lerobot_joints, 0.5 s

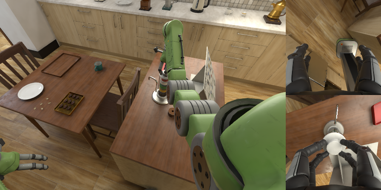R joints 27 59 -6 64 109 160 143, 607 -465 241, 0 0 -100, 49 -87 0, 35, tips 19 -25 146, 18 26 146, -18 22 146, -18 -21 146. L joints 18 -36 94 59 71 -160 142, 415 306 202, 0 0 -100, 0 -100 0, 126, tips 18 74 147, 18 -74 147, -18 -74 147, -18 74 147. Torso joints 836. Base. Head -28 50. Camera 100 -39 798, 57 -30 -77, -47 -88 0
{"right_j1.pos": 26.7, "right_j2.pos": 59.5, "right_j3.pos": -6.0, "right_j4.pos": 63.8, "right_j5.pos": 108.7, "right_j6.pos": 160.4, "right_j7.pos": 142.6, "right_grip.pos": 27, "right_thumb_x.pos": 18.9, "right_thumb_y.pos": -25.0, "right_thumb_z.pos": 145.9, "right_index_x.pos": 18.4, "right_index_y.pos": 25.5, "right_index_z.pos": 146.0, "right_middle_x.pos": -18.4, "right_middle_y.pos": 22.1, "right_middle_z.pos": 146.1, "right_ring_x.pos": -18.4, "right_ring_y.pos": -20.5, "right_ring_z.pos": 145.9, "left_j1.pos": 18.2, "left_j2.pos": -35.6, "left_j3.pos": 93.5, "left_j4.pos": 59.2, "left_j5.pos": 70.7, "left_j6.pos": -160.2, "left_j7.pos": 142.5, "left_grip.pos": 100, "left_thumb_x.pos": 18.4, "left_thumb_y.pos": 74.0, "left_thumb_z.pos": 146.6, "left_index_x.pos": 18.4, "left_index_y.pos": -74.1, "left_index_z.pos": 146.5, "left_middle_x.pos": -18.4, "left_middle_y.pos": -74.1, "left_middle_z.pos": 146.5, "left_ring_x.pos": -18.4, "left_ring_y.pos": 74.1, "left_ring_z.pos": 146.5, "t1.pos": 835.6, "forward.pos": 0.0, "left.pos": 0.0, "turn_left.pos": 0.0, "pan.pos": -28.0, "tilt.pos": 49.9}

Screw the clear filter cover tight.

{"right_j1.pos": 26.7, "right_j2.pos": 57.4, "right_j3.pos": -1.5, "right_j4.pos": 61.0, "right_j5.pos": 110.1, "right_j6.pos": 159.1, "right_j7.pos": 103.2, "right_grip.pos": 43, "right_thumb_x.pos": 18.9, "right_thumb_y.pos": -35.0, "right_thumb_z.pos": 145.9, "right_index_x.pos": 18.4, "right_index_y.pos": 35.3, "right_index_z.pos": 146.1, "right_middle_x.pos": -18.4, "right_middle_y.pos": 35.4, "right_middle_z.pos": 146.6, "right_ring_x.pos": -18.4, "right_ring_y.pos": -35.8, "right_ring_z.pos": 146.1, "left_j1.pos": 18.2, "left_j2.pos": -36.0, "left_j3.pos": 93.7, "left_j4.pos": 59.5, "left_j5.pos": 70.8, "left_j6.pos": -160.2, "left_j7.pos": 142.5, "left_grip.pos": 100, "left_thumb_x.pos": 18.4, "left_thumb_y.pos": 74.0, "left_thumb_z.pos": 146.6, "left_index_x.pos": 18.4, "left_index_y.pos": -74.1, "left_index_z.pos": 146.5, "left_middle_x.pos": -18.4, "left_middle_y.pos": -74.1, "left_middle_z.pos": 146.5, "left_ring_x.pos": -18.4, "left_ring_y.pos": 74.1, "left_ring_z.pos": 146.5, "t1.pos": 835.6, "forward.pos": 0.0, "left.pos": 0.0, "turn_left.pos": 0.0, "pan.pos": -27.9, "tilt.pos": 49.9}
